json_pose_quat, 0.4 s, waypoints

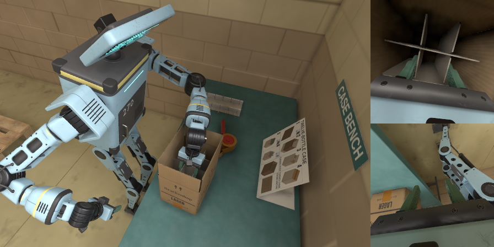R 140 -376 107, 5 57 -82, -100 9 0, 60. L 423 -154 192, -3 -28 -96, -99 12 0, 62. Base. Camera 550 -669 1070, -20 67 -72, 95 32 4
{"right": {"position": [0.140, -0.376, 0.107], "rotation": [0.224, -0.642, 0.704, 0.203], "gripper": 0.060}, "left": {"position": [0.423, -0.154, 0.192], "rotation": [0.106, 0.657, -0.741, 0.095], "gripper": 0.062}, "base": [0.000, 0.000, 0.000]}

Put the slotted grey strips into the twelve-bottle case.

{"right": {"rotation": [0.221, -0.643, 0.704, 0.205]}, "left": {"rotation": [0.103, 0.657, -0.741, 0.093], "gripper": 0.085}, "base": [0.000, 0.001, 0.000]}
